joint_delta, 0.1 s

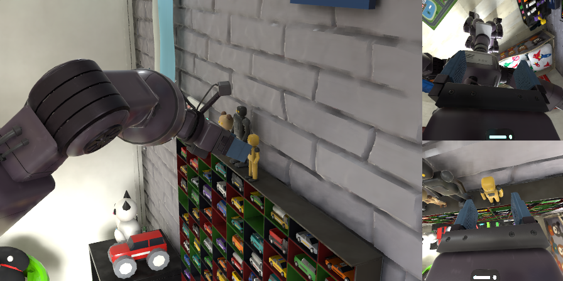R joints -13 135 14 100 63 -54 94, 652 -558 394, 61 -61 -50, -71 -71 0, 66. L joints 130 34 -48 94 -53 115 -75, 384 -63 568, 0 0 -100, 0 -100 0, 94. Torso joints 210. Camera -248 -879 732, 87 36 -32, 38 -92 -1

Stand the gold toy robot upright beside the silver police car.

R458493530474490510495500 L502501501500501501501500 T499
